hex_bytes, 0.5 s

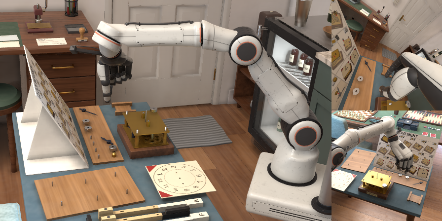R -148 777 1656, 2 100 2, 3 -2 100, 19, tips 22 38 177, 22 95 178, 9 61 105, -14 57 94, -30 56 84. Base. Camera 913, 3 45 89, 100 -7 0

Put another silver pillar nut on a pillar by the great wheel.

A2182590E7EA810354DCD800800800800800800800800800800800800800800800800800800
